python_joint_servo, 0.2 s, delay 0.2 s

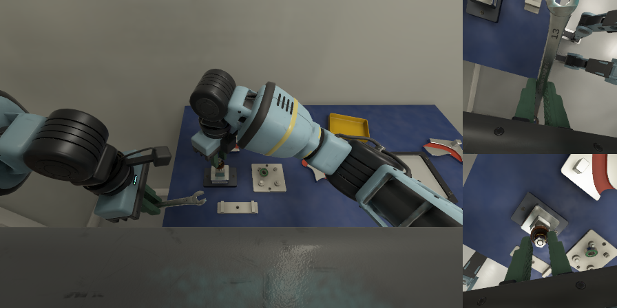R joints 72 3 -64 91 56 -110 24, 423 34 103, 1 1 -100, 77 -64 0, 22. L joints 104 55 -99 143 83 -73 3, 278 160 143, 1 -21 -98, -100 -7 0, 12. Torso joints 497. Base. Head 0 54. Camera 114 0 552, 59 0 -81, 0 -100 0
right.servo_j([1.252, 0.056, -1.126, 1.580, 0.986, -1.915, 0.416])
right.gripper.move(0.022)
left.servo_j([1.809, 0.960, -1.728, 2.501, 1.453, -1.271, 0.044])
left.gripper.move(0.012)
torso.move(0.497)
base.move(0.000, 0.000, 0.000)
head.move(0.000, 0.944)

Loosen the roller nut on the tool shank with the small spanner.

right.servo_j([1.253, 0.057, -1.127, 1.580, 0.987, -1.913, 0.408])
right.gripper.move(0.016)
left.gripper.move(0.000)
head.move(0.000, 0.943)
